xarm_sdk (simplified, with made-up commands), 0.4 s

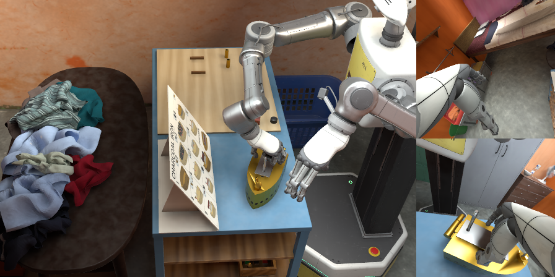R 451 203 104, -8 -16 -98, -90 44 0, 45, tips 12 9 132, 16 92 133, 7 47 80, -11 44 71. L 460 603 467, 0 0 -100, -77 -64 0, 104, tips 9 10 133, 25 -112 135, 7 -113 135, -11 -113 131. Base. Camera 797 1433 1446, -8 -70 -71, -100 8 3
right.set_servo_cartesian([451.5, 203.5, 104.3, -180.0, -10.5, -116.0])
right.set_gripper_position(368)
right.move_thumb(11.9, 8.7, 132.0)
right.move_index(16.1, 92.5, 133.4)
right.move_middle(6.8, 47.0, 80.0)
right.move_ring(-10.7, 43.7, 71.3)
left.set_servo_cartesian([460.1, 603.0, 466.7, 179.8, 0.2, -50.3])
left.set_gripper_position(850)
left.move_thumb(8.8, 9.9, 133.1)
left.move_index(24.9, -112.5, 134.8)
left.move_middle(6.5, -112.6, 135.3)
left.move_ring(-11.3, -113.2, 131.3)
base.move(0.0, 0.0, 0.0)

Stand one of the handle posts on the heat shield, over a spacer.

right.set_servo_cartesian([451.6, 203.5, 163.0, -180.0, -10.5, -116.0])
right.set_gripper_position(369)
right.move_thumb(11.6, 8.3, 132.4)
right.move_index(16.1, 93.1, 133.7)
right.move_middle(6.8, 47.1, 80.2)
right.move_ring(-10.6, 43.7, 71.4)
left.set_servo_cartesian([460.0, 603.0, 466.7, 179.9, 0.2, -50.3])
base.move(0.0, -0.1, 0.0)
